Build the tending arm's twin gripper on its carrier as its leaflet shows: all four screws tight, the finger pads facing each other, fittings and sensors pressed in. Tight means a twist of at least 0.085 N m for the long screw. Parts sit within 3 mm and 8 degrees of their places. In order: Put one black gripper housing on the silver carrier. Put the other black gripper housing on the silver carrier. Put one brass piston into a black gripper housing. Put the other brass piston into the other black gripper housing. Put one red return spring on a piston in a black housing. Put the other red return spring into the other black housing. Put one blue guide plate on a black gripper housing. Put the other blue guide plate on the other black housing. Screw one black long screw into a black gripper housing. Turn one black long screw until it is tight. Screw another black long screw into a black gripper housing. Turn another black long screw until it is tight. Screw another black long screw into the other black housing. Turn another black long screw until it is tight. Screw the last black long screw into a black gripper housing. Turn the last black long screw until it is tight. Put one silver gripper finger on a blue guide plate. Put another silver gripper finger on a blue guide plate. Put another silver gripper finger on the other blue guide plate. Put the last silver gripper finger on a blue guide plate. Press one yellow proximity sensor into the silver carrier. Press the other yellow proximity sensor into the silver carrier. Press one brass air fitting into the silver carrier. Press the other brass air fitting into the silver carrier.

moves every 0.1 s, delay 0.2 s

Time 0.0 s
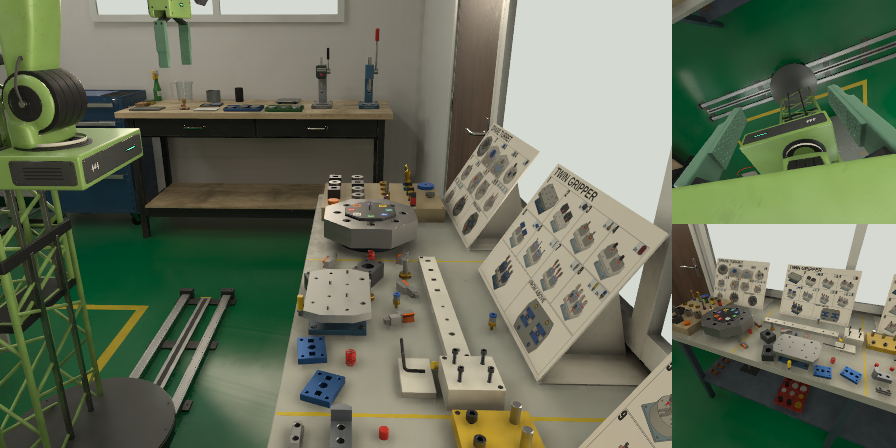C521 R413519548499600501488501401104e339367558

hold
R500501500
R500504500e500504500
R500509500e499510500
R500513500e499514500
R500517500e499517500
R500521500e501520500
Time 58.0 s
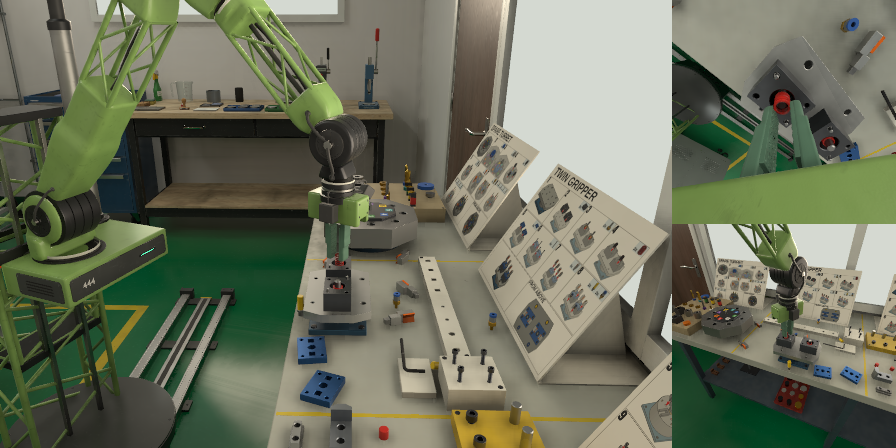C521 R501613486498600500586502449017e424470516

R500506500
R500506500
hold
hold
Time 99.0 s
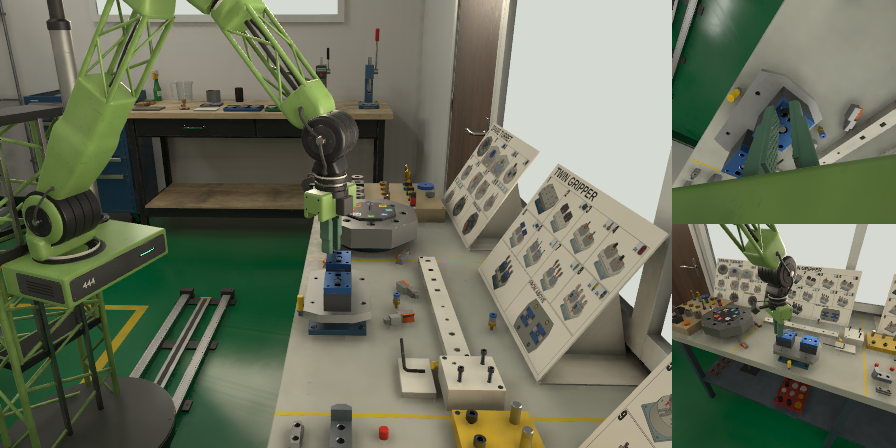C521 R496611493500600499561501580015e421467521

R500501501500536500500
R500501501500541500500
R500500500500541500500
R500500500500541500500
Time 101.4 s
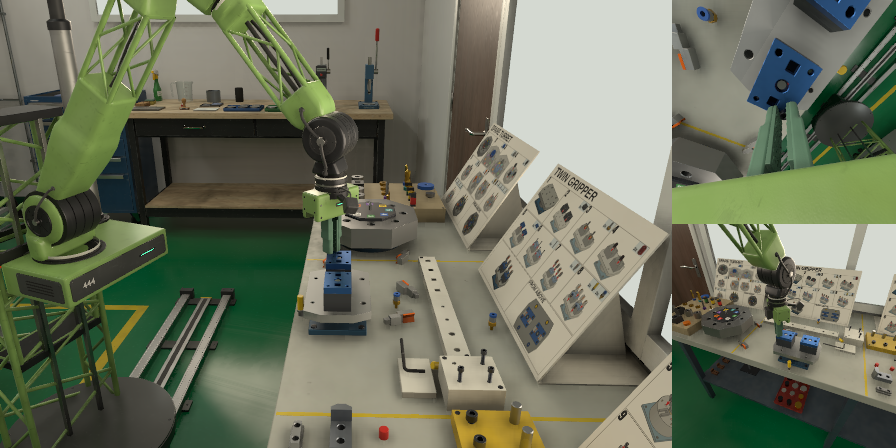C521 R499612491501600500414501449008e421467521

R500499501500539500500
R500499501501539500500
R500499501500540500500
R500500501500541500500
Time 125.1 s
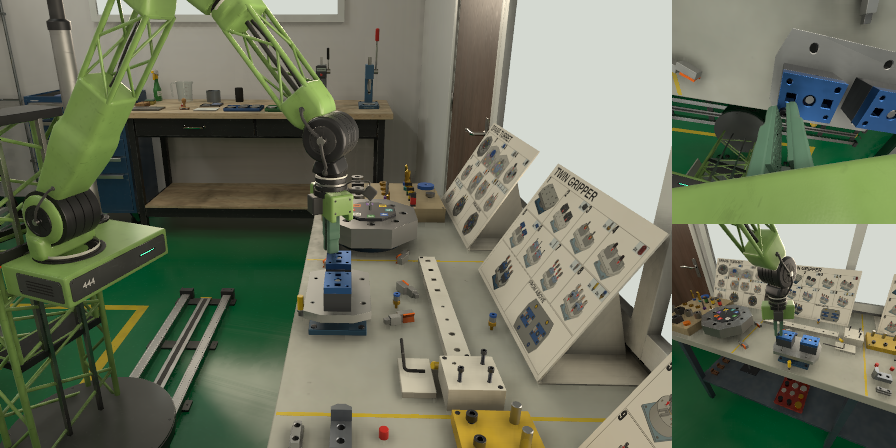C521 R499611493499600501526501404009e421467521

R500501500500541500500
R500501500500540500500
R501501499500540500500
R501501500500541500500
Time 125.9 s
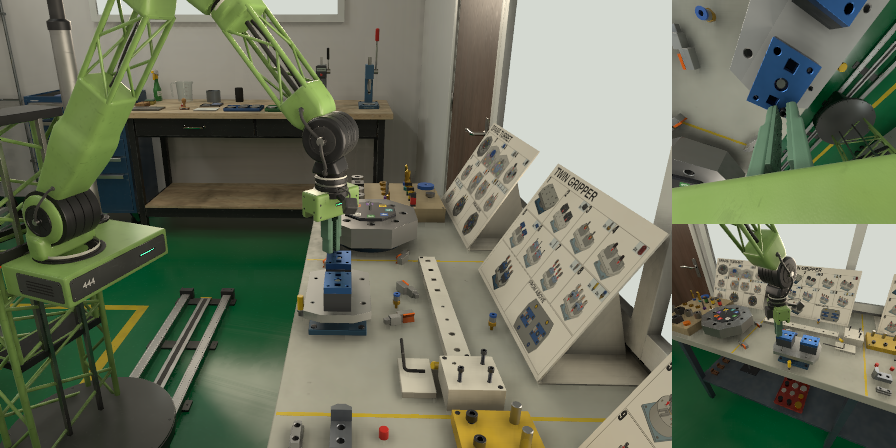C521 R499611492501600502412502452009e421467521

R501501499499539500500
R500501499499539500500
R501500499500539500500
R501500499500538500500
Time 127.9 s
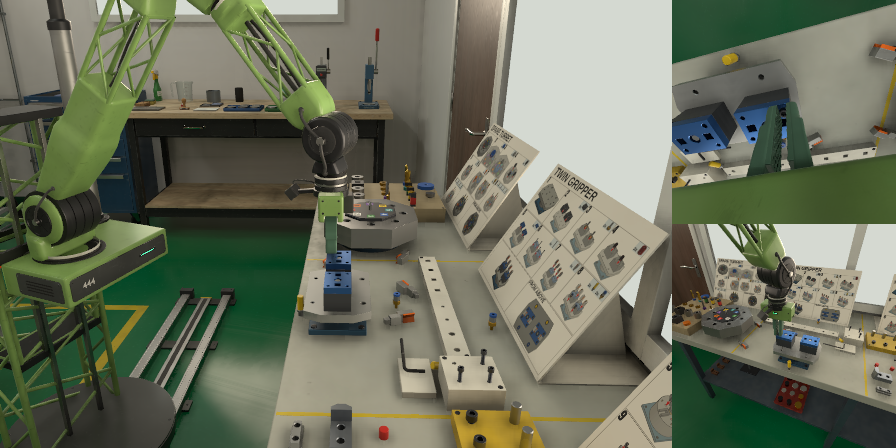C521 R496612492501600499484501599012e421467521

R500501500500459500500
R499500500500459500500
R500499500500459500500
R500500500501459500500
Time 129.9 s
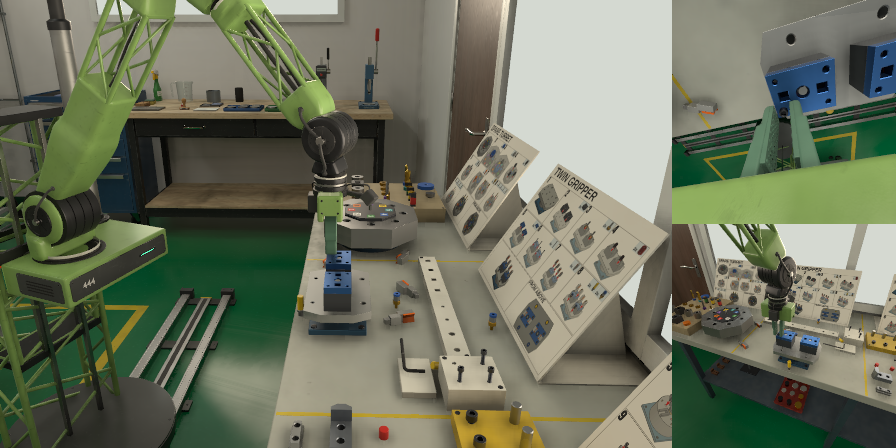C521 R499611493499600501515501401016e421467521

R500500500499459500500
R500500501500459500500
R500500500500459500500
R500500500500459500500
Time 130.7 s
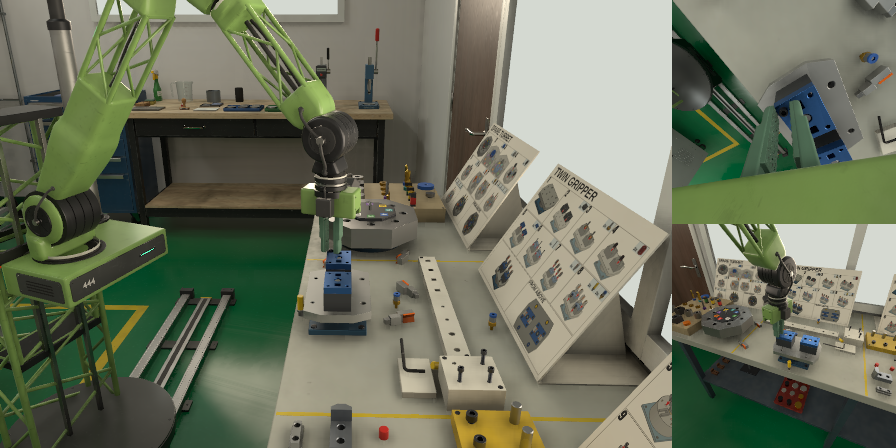C521 R498611494499600500599501483016e421467521

R500500500500459500500
R500500500500459500500
R500500500500459500500
R500500500500461500500
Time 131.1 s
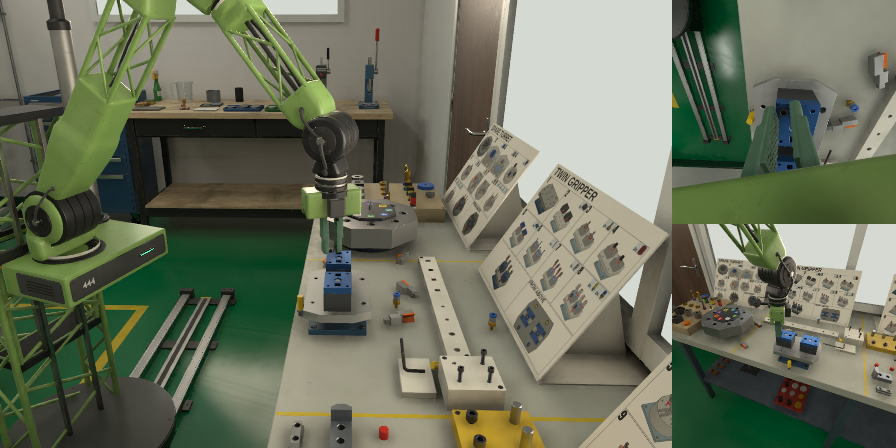C521 R497611493499600499589501545016e421467521

R500500500500475500500
hold
R500500500500499500500
hold
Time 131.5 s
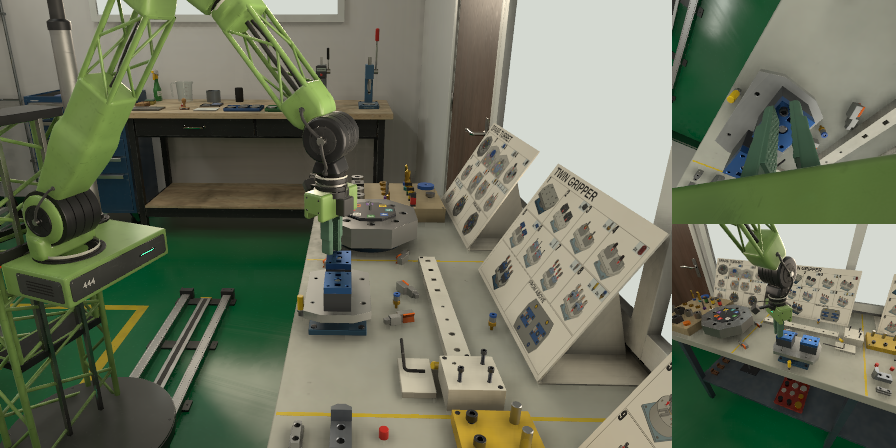C521 R496611493500600499560501580016e421467521

R500500500500502500484
R500500501500515500500
R500501501500531500500
R500501501500539500500
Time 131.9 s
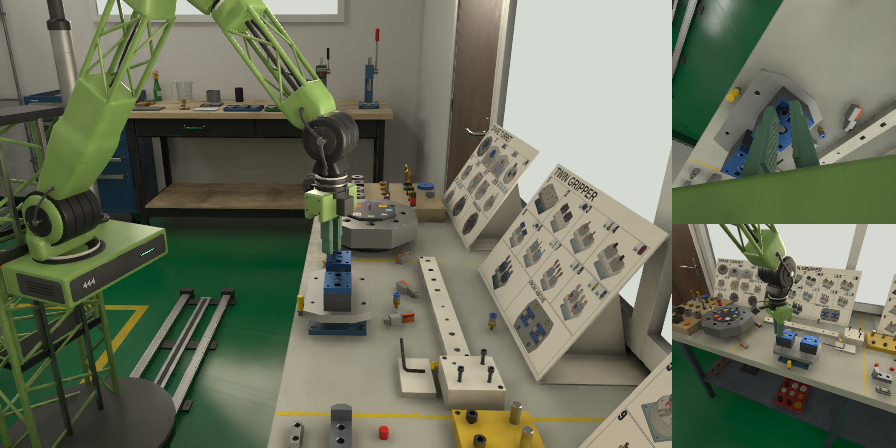C521 R496611493500600499568501574009e421467521

R500501501500541500500
R500501501500541500500
R500501501500541500500
R500501501500541500500
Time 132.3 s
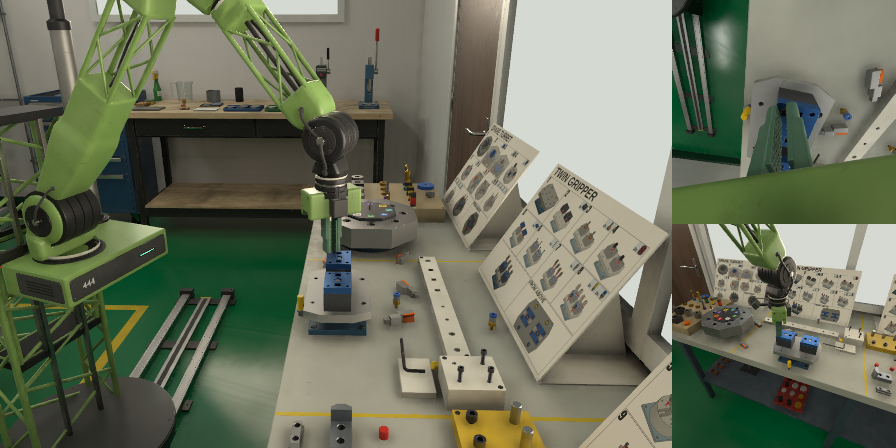C521 R497611494499600499597501522008e421467521

R500501501500542500500
R500501501500541500500
R501500501500540500500
R501500501500540500500
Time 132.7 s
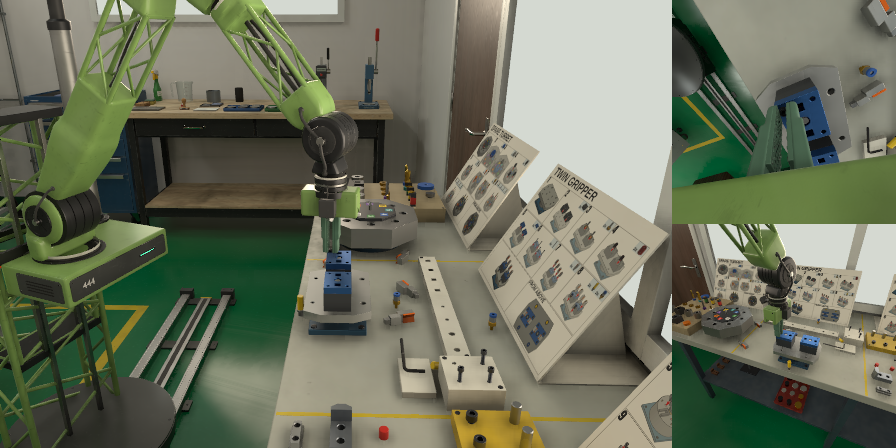C521 R498612494499600500592501461008e421467521

R501500501500541500500
R501500501500542500500
R501500501500541500500
R501500501500541500500
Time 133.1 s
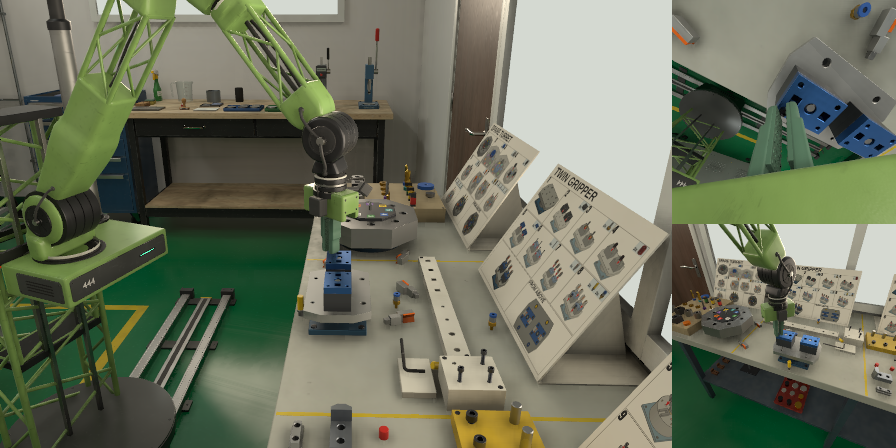C521 R498612494499600500559501419008e421467521

R501500500500540499500
R501500500500539499500
R501500500500540500500
R501500500500540500500
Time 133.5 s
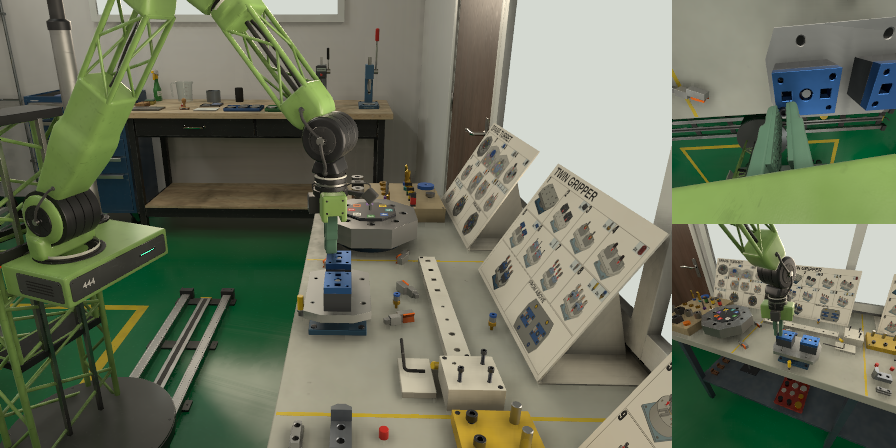C521 R499612493499600501494501400008e421467521

R501500500500539500500
R501500500500539500500
R501500500500540500500
R501500500500540499500
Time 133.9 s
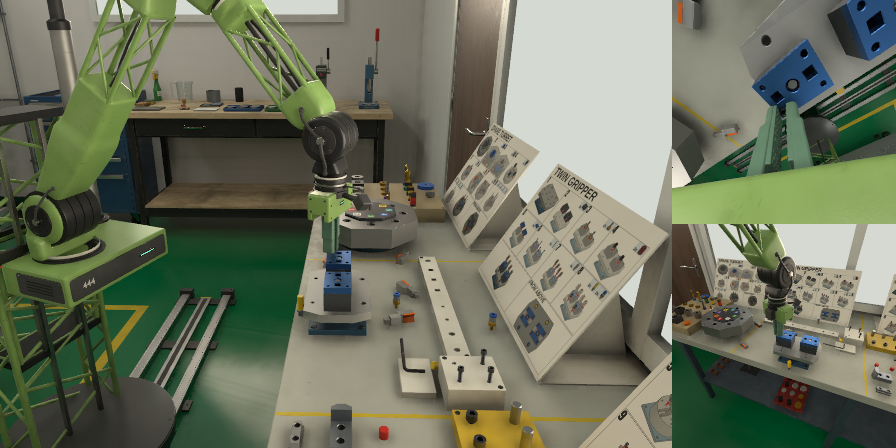C521 R499612492500600501445501416008e421467521

R501500500500541499500
R501500499500541500500
R501500499500541500500
R500500499500541500500
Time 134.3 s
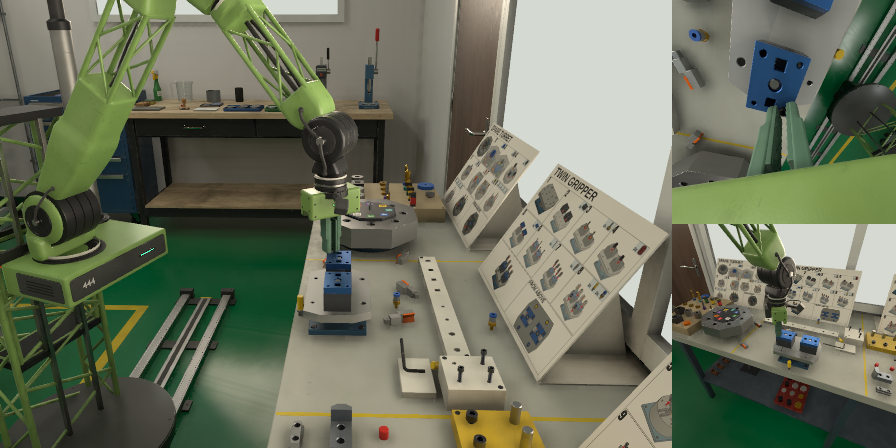C521 R498612491501600501404501471008e421467521

R500500499500541500500
R500500499500541500500
R500500499500540500500
R500500499500539500500
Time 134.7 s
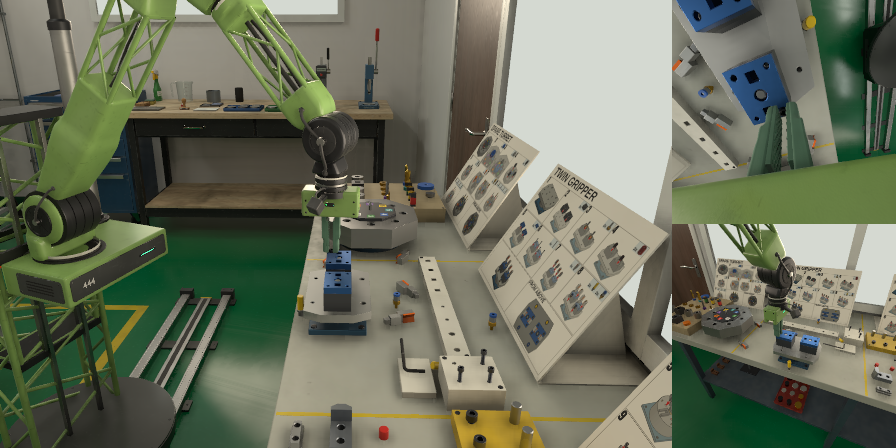C521 R498612491501600501403501525008e421467521

R500500500500540500500
R500500500500541500500
R499500499500541500500
R499500499500541500500
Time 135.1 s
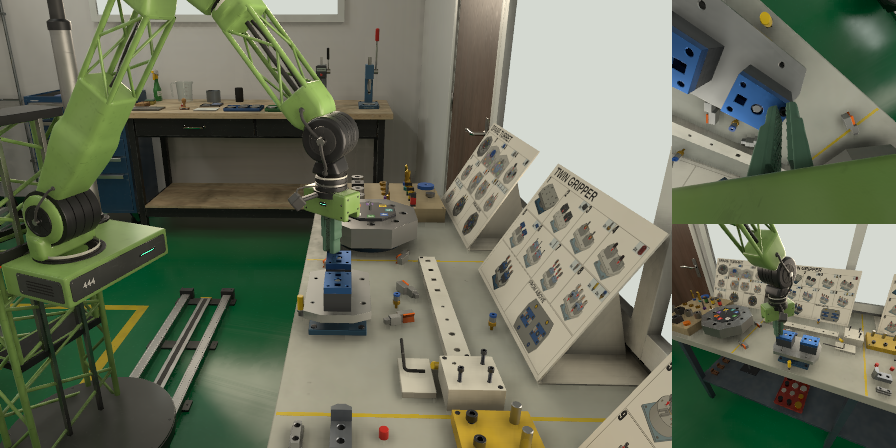C521 R497612491501600500436501577008e421467521

R499500500500541500500
R499500500500536500500
R499500500500520500500
R500500500500500500500
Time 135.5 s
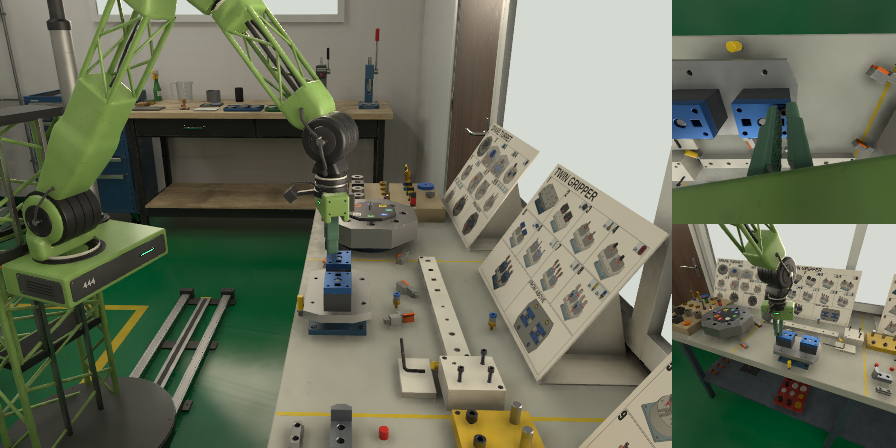C521 R496612492501600499492501600008e421467521

hold
hold
hold
hold
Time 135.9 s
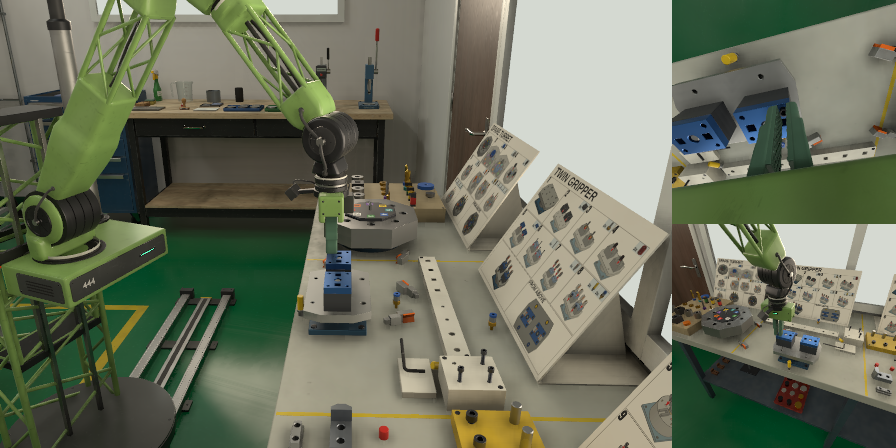C521 R496612492501600499498501600008e421467521

R500500500500500500514
R500500500500500500508
hold
hold
hold
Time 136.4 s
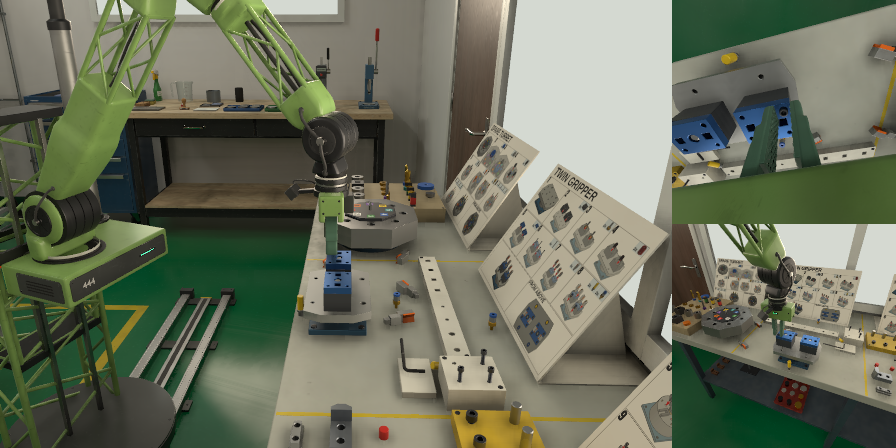C521 R496612492501600499498501600016e421467521

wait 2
R500492500
R499480499500499500500
R501478496500491500500
R506487491500479500500
R512496484500470500500
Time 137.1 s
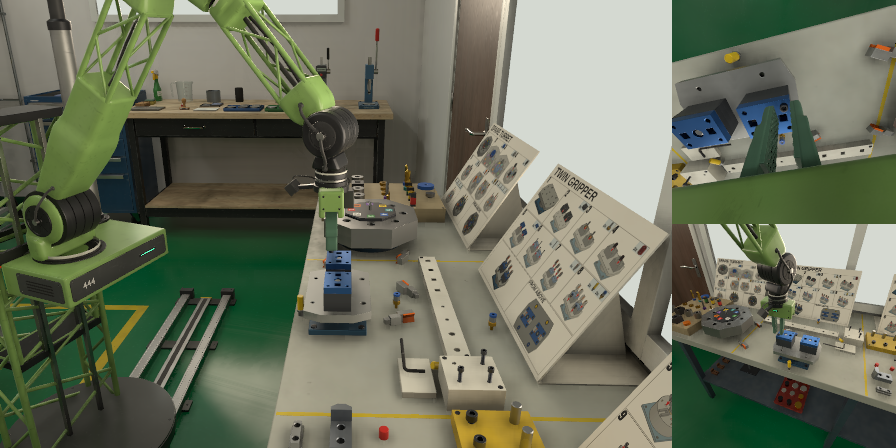C521 R496606491501600499495501600016e418464522

R515497477500467500500
R517498472500467500500
R519500469500467500500
R520502467500467500500
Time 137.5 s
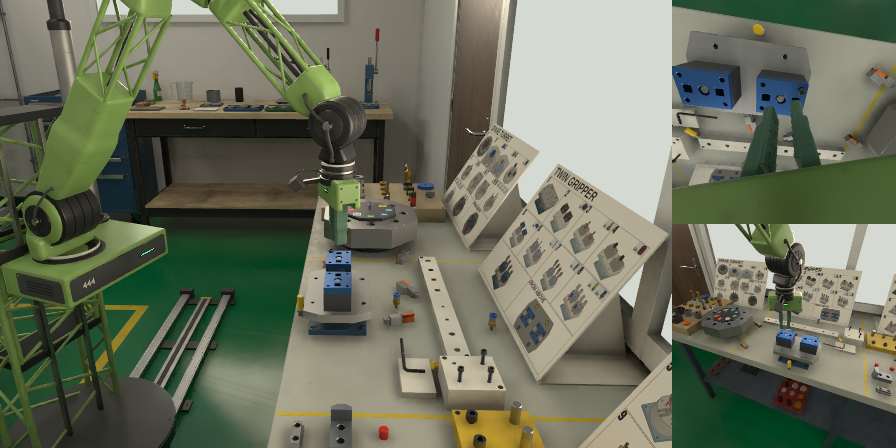C521 R502603483501600500452501588016e421468517

R520503465499467500500
R521503464499467499500
R521502464500467499500
R521503465500467500500
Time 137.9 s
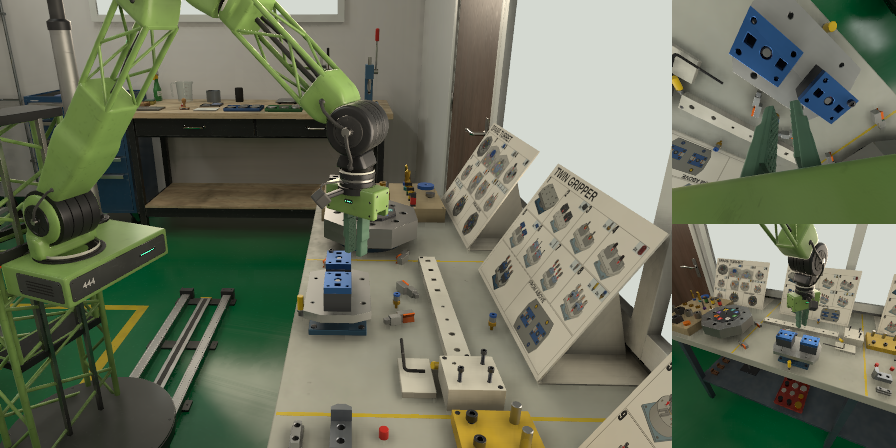C521 R512604468501600500415501553017e427475508

R522504467500468500500
R522504467499468500500
R522504466499467499500
R522504466500467499500
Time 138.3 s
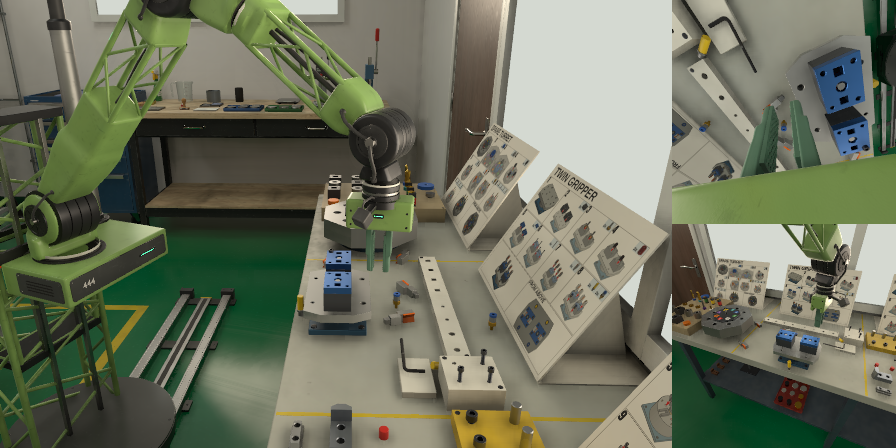C521 R522605452501600501400501506017e434485499

R521505464500468500500
R520506465499468500500
R521507466499468500500
R520507466500468500500
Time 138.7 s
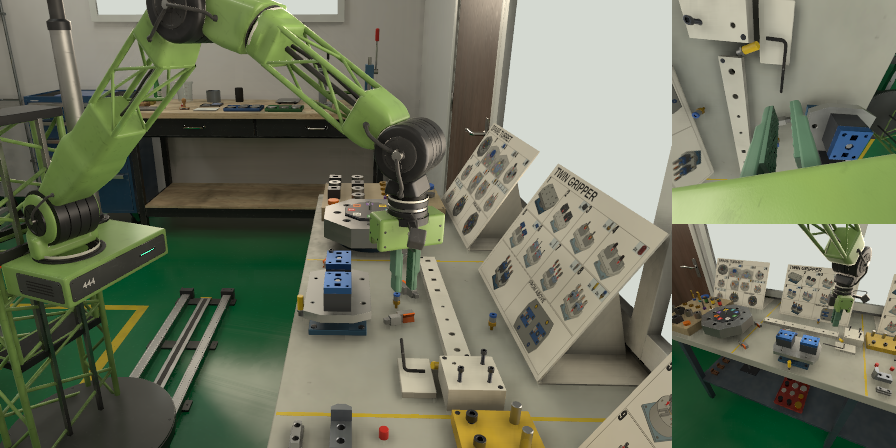C521 R533608436500600501412501452017e441496489

R520509466500467499500
R520511468500467499500
R519512470500467500500
R516515473499468500500
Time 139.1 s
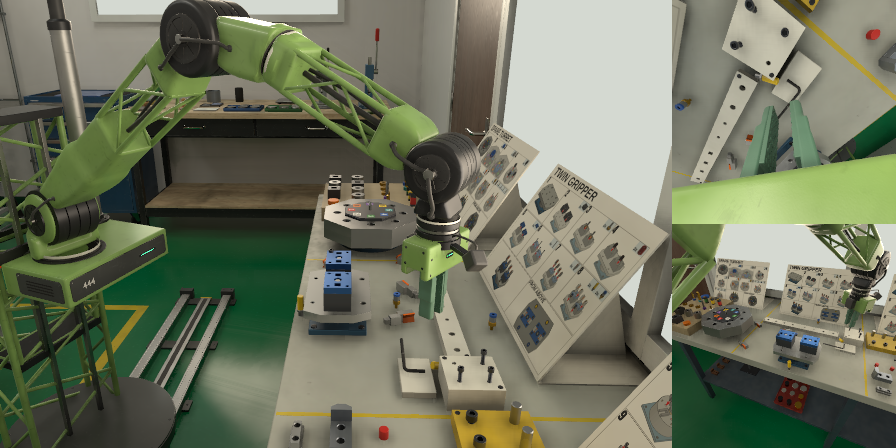C521 R541610423500600502441501419016e448510480

R513515478499471499500
R510514486500476499500
R506514492500481500500
R502508496499488500500
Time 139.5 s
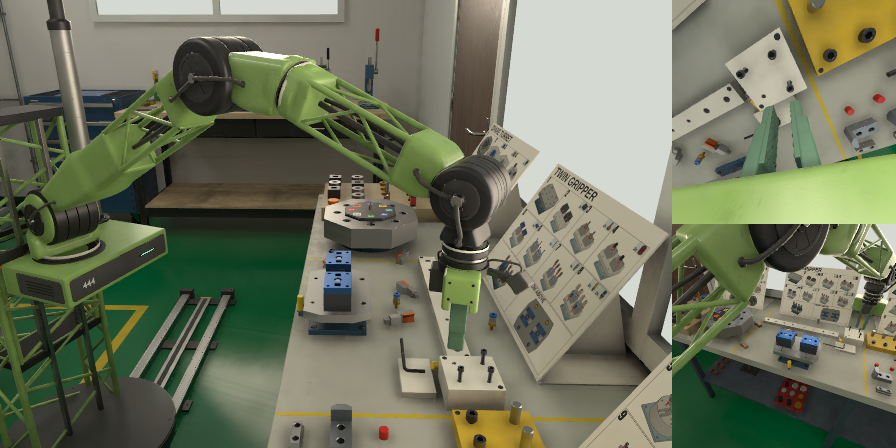C521 R548617413499600501484501401016e454523473

hold
R500500500500499500500
hold
R500501500500500500506
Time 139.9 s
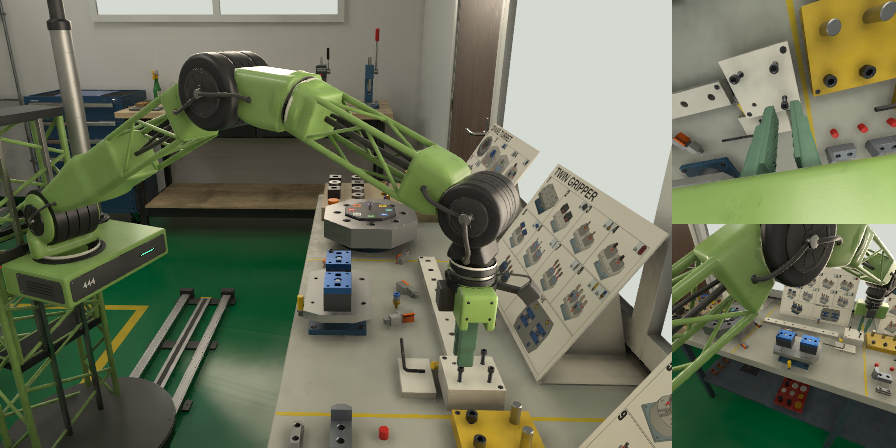C521 R549620412499600501499501400017e454525472

hold
hold
hold
hold
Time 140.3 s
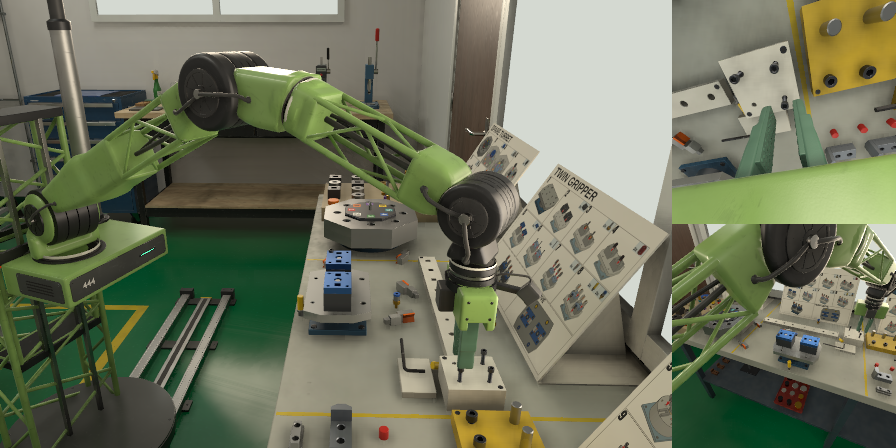C521 R549620412499600501499501400022e454525472

R500504500
R500510499
R499513499500501500500
R499511499
R500506500
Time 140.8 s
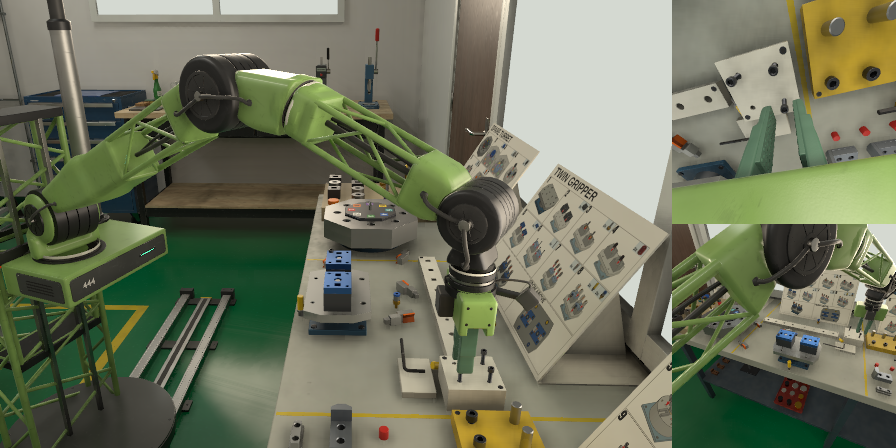C521 R548624411499600501498501400023e455526472

hold
hold
hold
R500500500500500500478
hold
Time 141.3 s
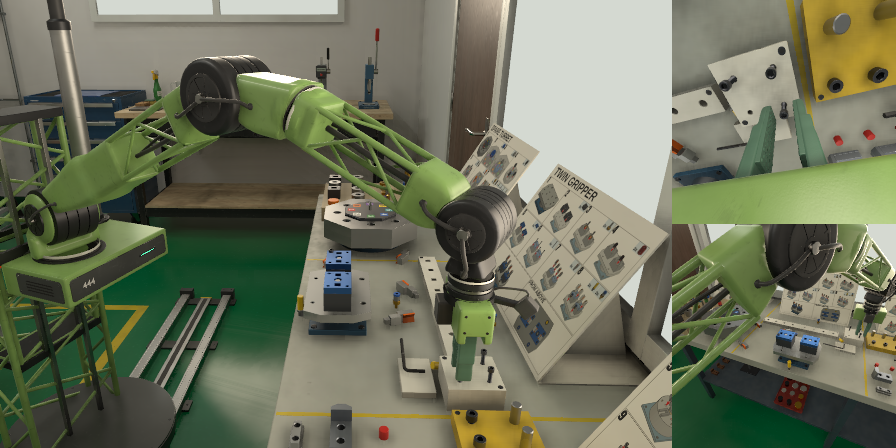C521 R548625411499600501498501400022e455527471

hold
hold
hold
hold
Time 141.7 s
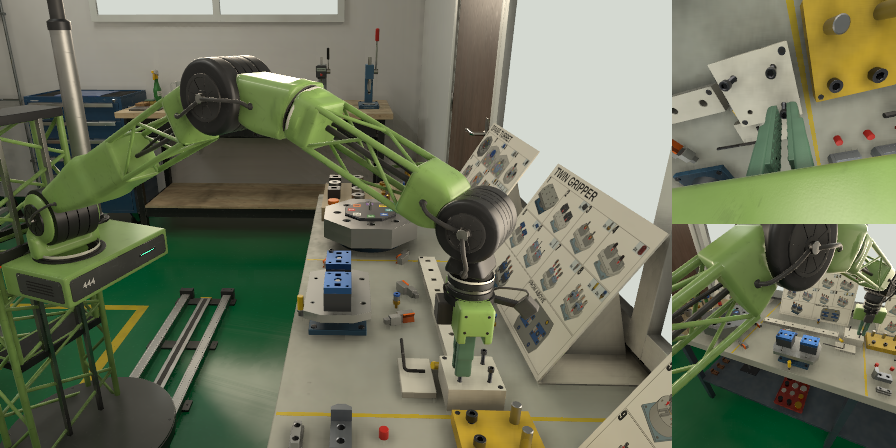C521 R548625411499600501498501400009e455527471

hold
hold
hold
R500493500
R500482499
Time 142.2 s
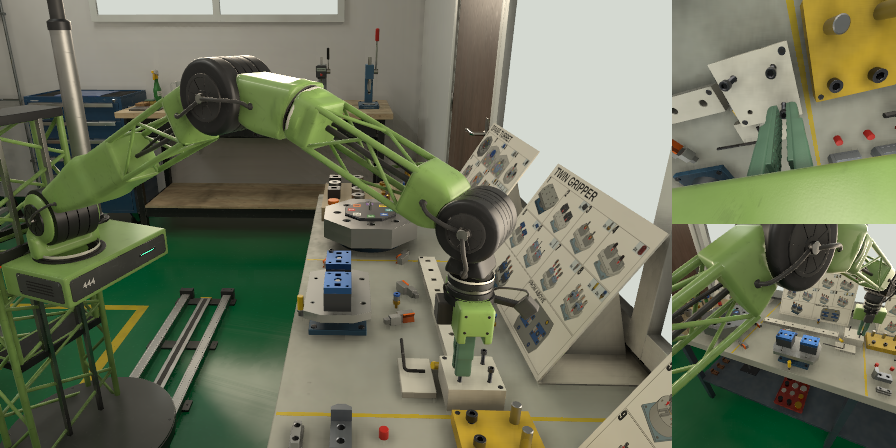C521 R548625411499600501498501400008e455527471

R500468500500498500500
R499458500500494500500
R495458508500485500500
R489466518501475500500
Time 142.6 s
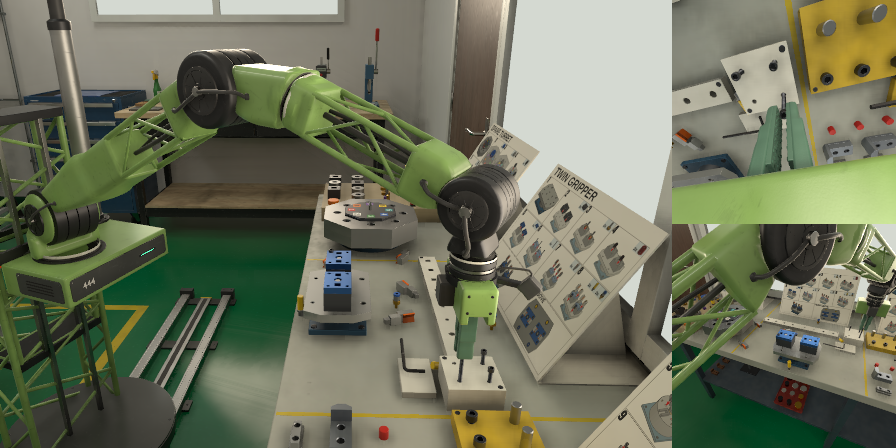C521 R548612411499600501502501400008e453522473

R484473527500470500500
R481479531500468500500
R479484534500468500500
R477489535500468501500
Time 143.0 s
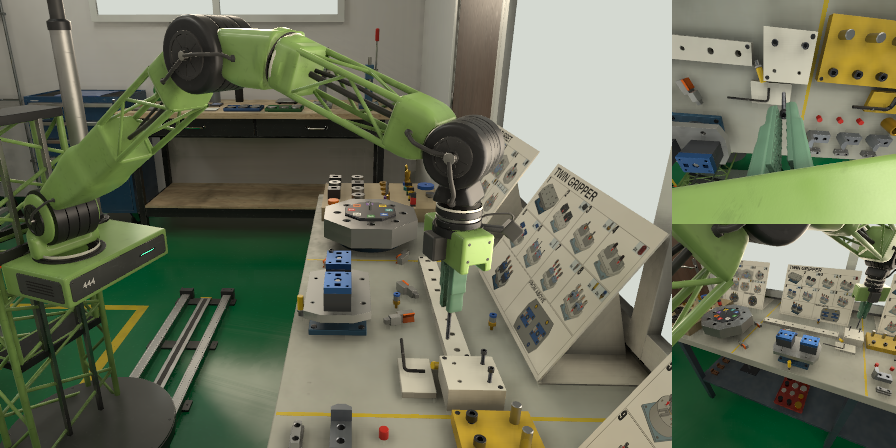C521 R542600423499600500544501410008e446506481

R476490537500468501500
R478492539501469501500
R478494538501469500500
R479497537500468500500
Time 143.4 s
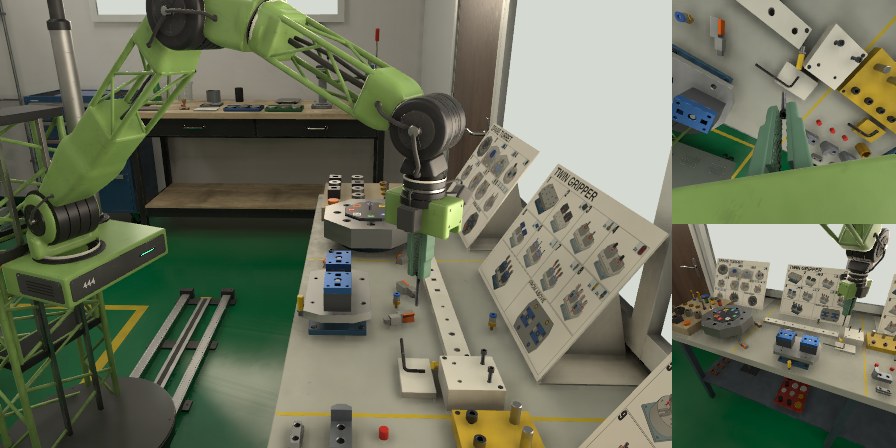C521 R531596439499600500581501441008e437491492

R479497538500468500500
R479497538500469501500
R477498537500469501500
R476500539501468501500
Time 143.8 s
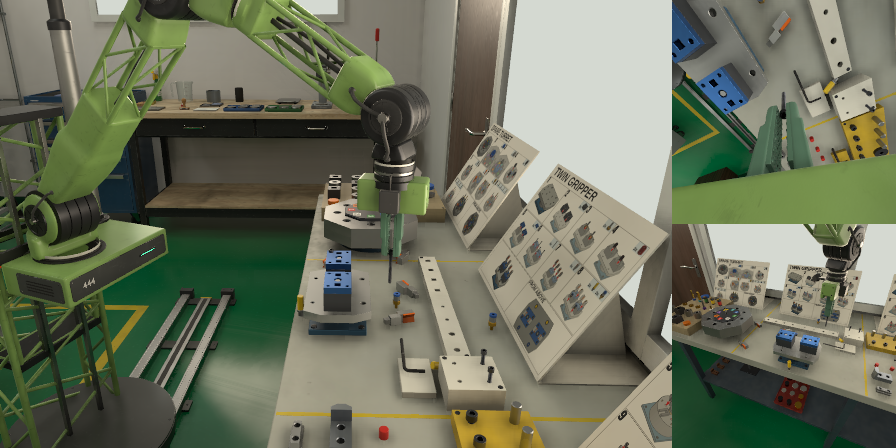C521 R519594458499600499600501492008e430479502

R477502537501468500500
R478502534500468500500
R480503531500469501500
R484503526501471501500
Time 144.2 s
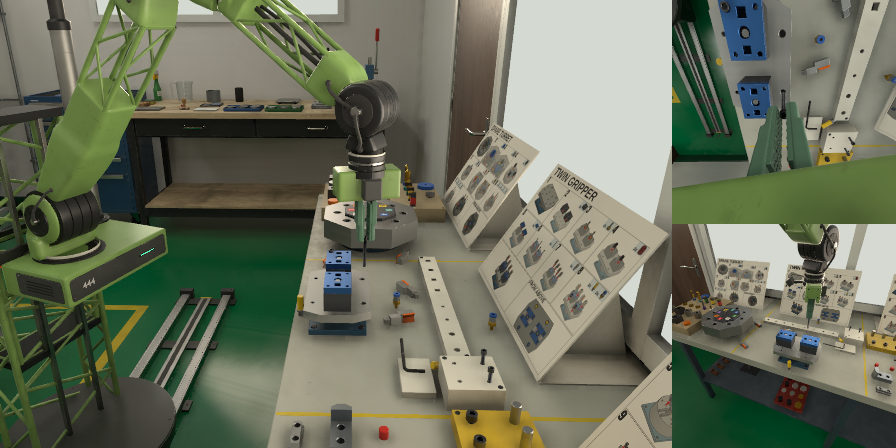C521 R510595472499600499594501535008e422470512

R490503518501476500500
R494503511500481500500
R497503505500488500500
hold
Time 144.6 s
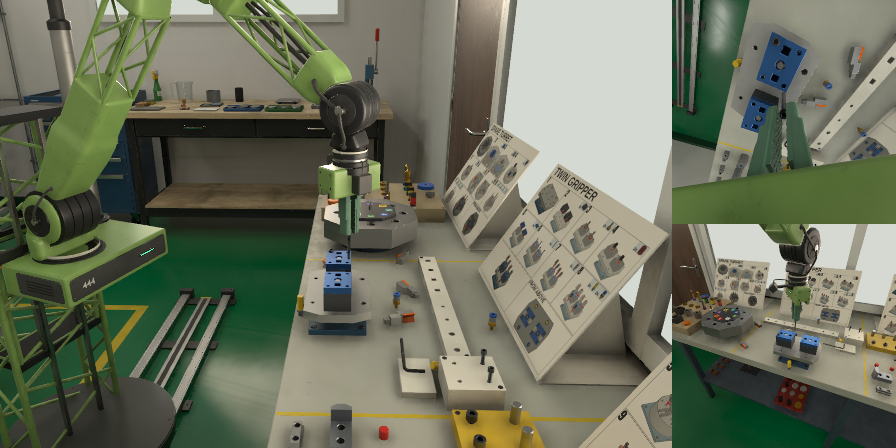C521 R504596480499600499574501567008e419467516

R500500500
hold
R500500500500500500507
R500501500
R501502501
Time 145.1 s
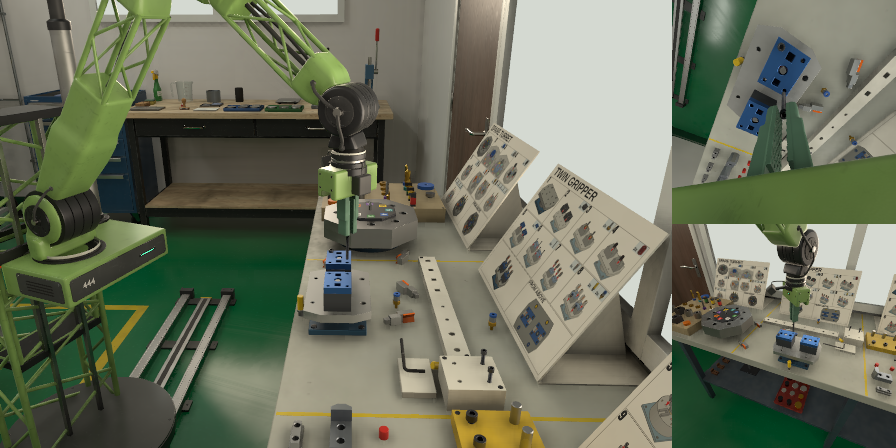C521 R504597480500600499572501570008e419467517

R501504501500500499500
R500505500
R500505500
R500506500
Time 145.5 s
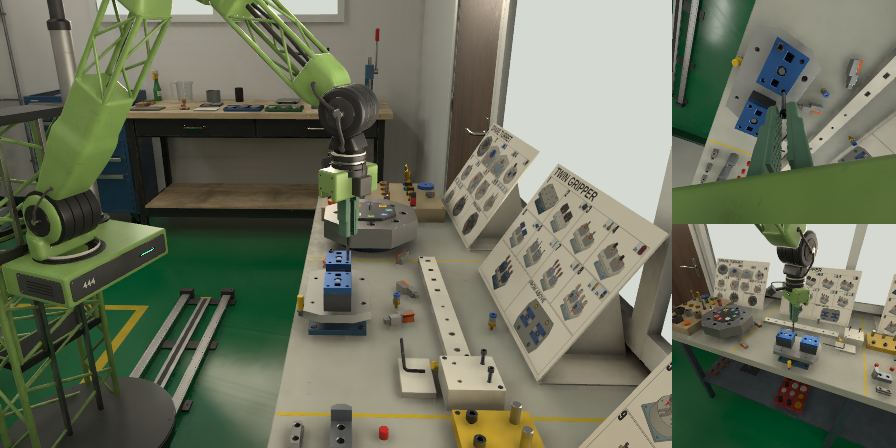C521 R504598481500600499571501570009e419467516

R500506500
R500506500
R500506500
R500505500
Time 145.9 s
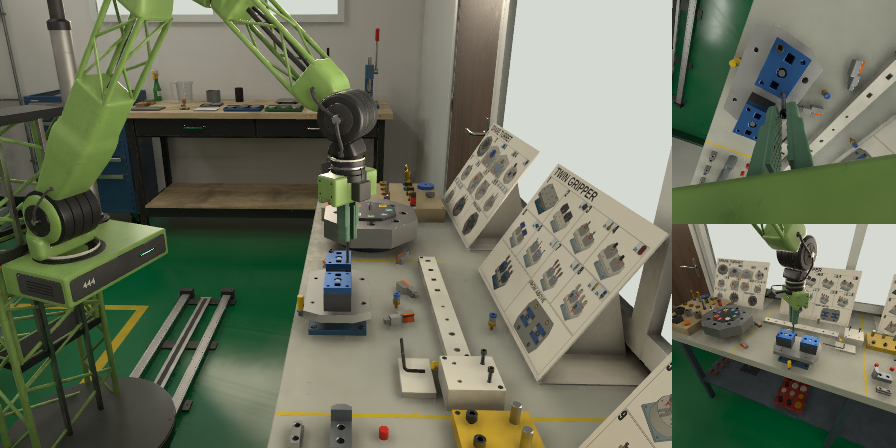C521 R504601481500600499571501570009e421468516

R500505500
R500505500
R500505500
R500505500
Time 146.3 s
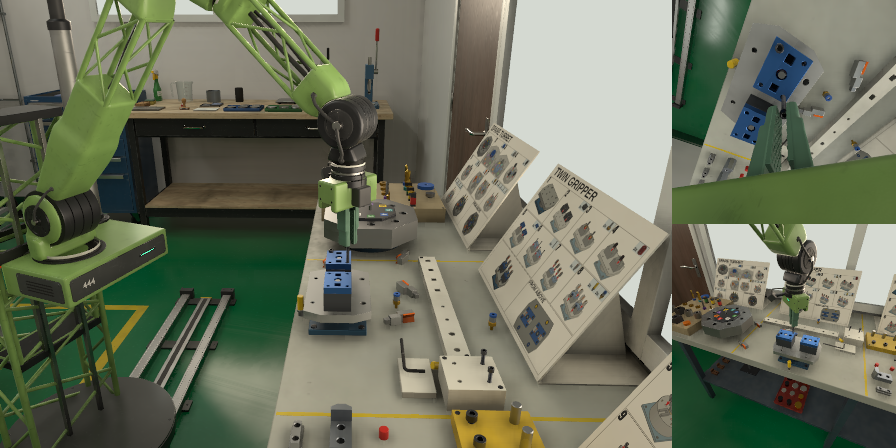C521 R504603481500600499571501570009e422469515

R500506500
R500506500
R500505500
R500505500
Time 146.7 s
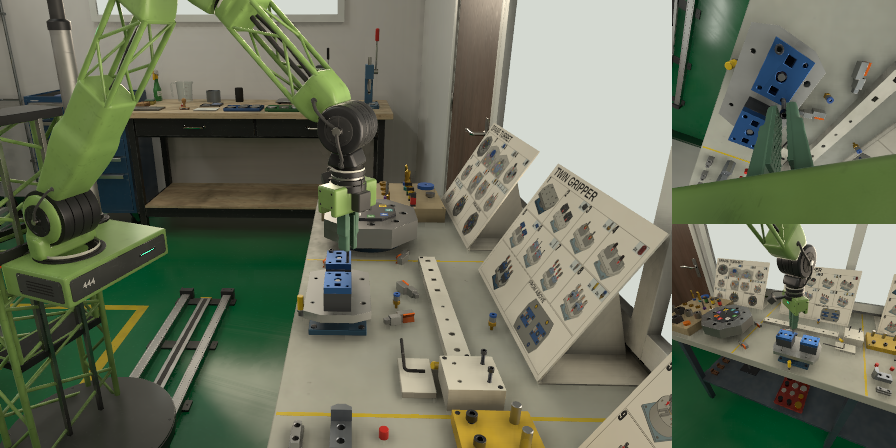C521 R504606481500600499571501570009e423470515

R500506500
R500506500
R500506500
R500505500
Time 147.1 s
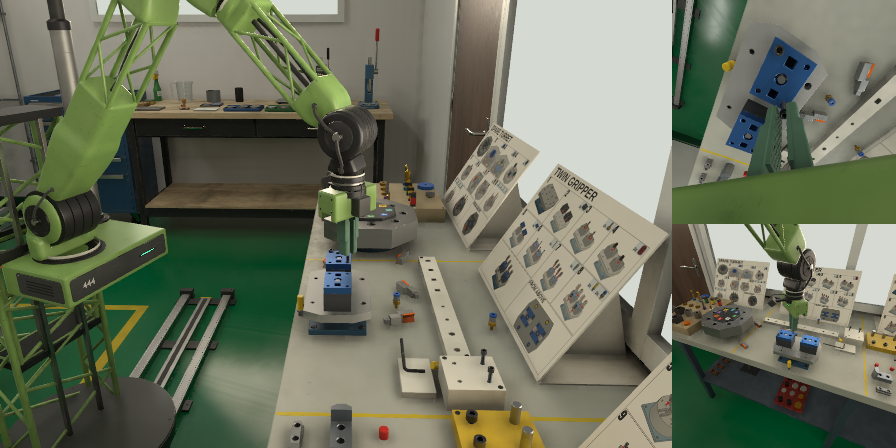C521 R504608481500600499571501570009e424471514

R500505500
R500506500
R500506500
R500503501
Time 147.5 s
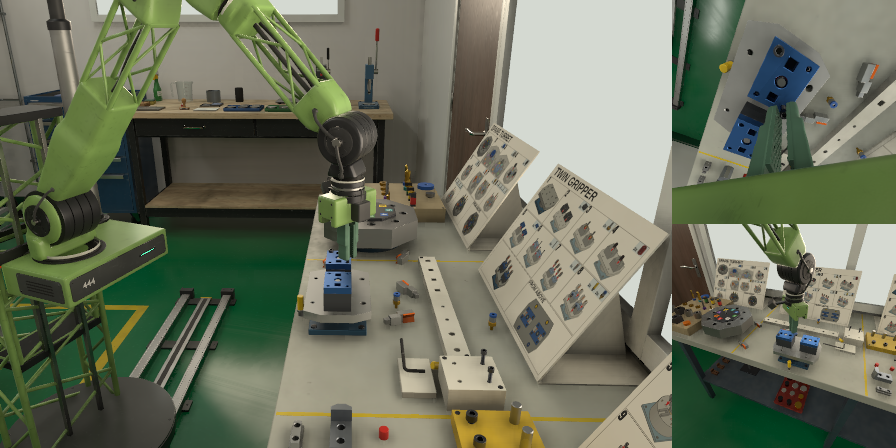C521 R504610481500600499571501570009e425472514

R500500500
hold
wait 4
R501500501500517500500
R501500501500535500500
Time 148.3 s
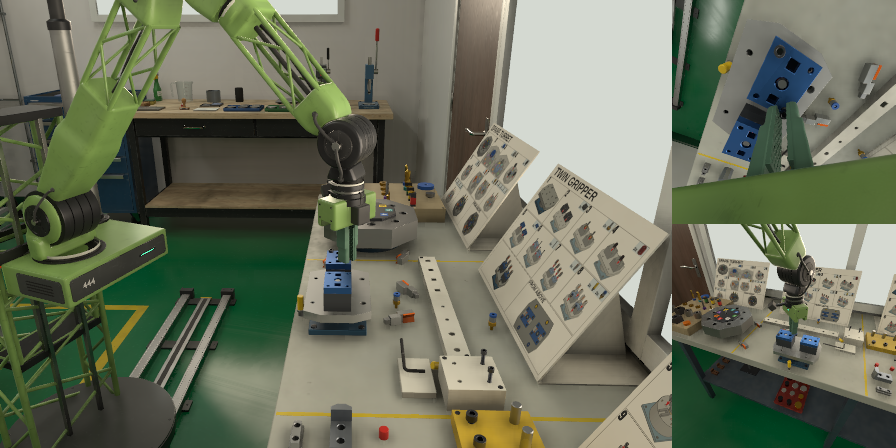C521 R504611480500600499571501570009e425472514

R501500501500540500500
R501500501500540500500
R501500501500541500500
R501500501500541500500
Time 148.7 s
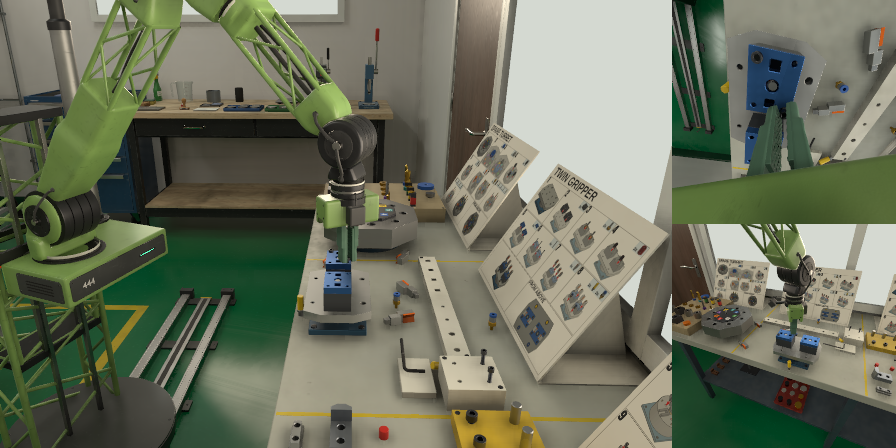C521 R505611481499600498598501521009e426472514

R501500501500541500500
R501501501500541500500
R501501501500540499500
R501501501500540499500
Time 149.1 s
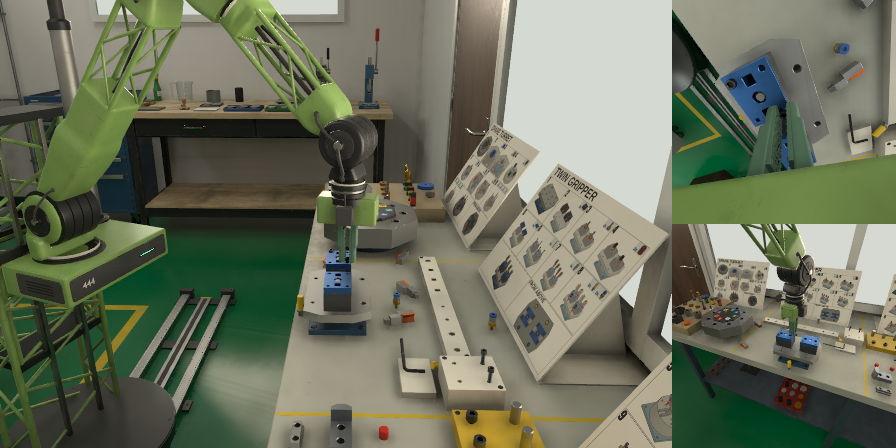C521 R506611481499600499594501467009e426472514

R501501501501541500500
R500501501501541500500
R500501501500541500500
R500501501500540500500
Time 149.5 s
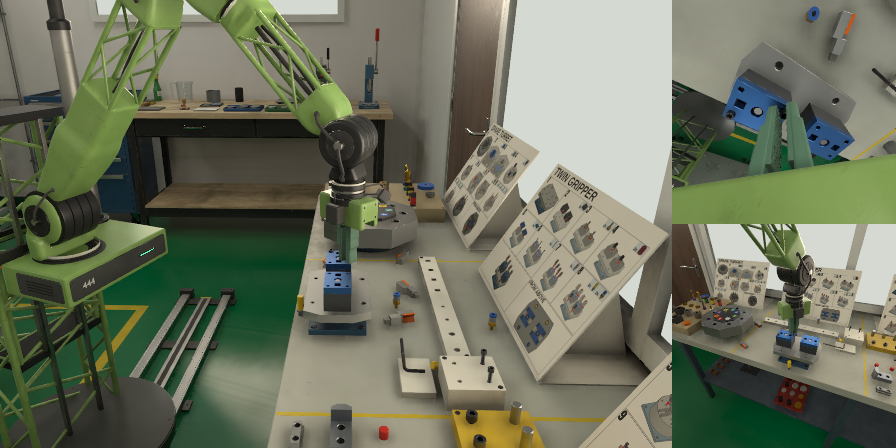C521 R507611481498600500558501419009e426472514

R500501501501540500500
R500501501501541500500
R500501501500541500500
R500501501500541500500
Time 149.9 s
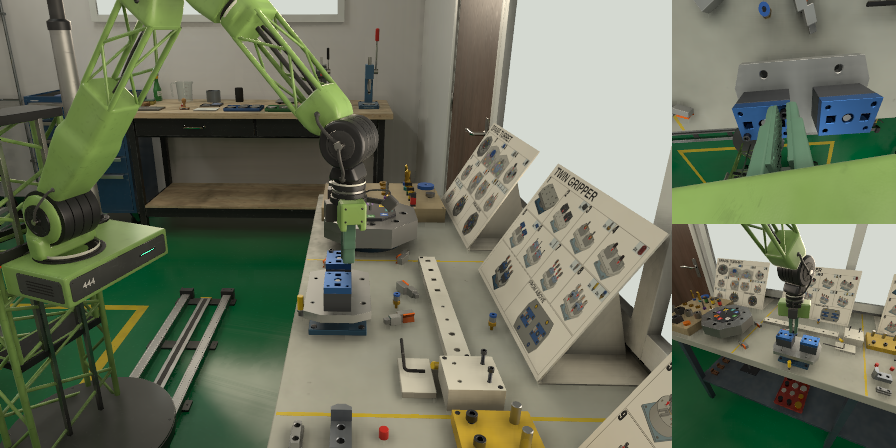C521 R507611480499600501493501400009e426472514

R500501502500541500500
R500501502500541500500
R500501502500540500500
R500500502501540500500
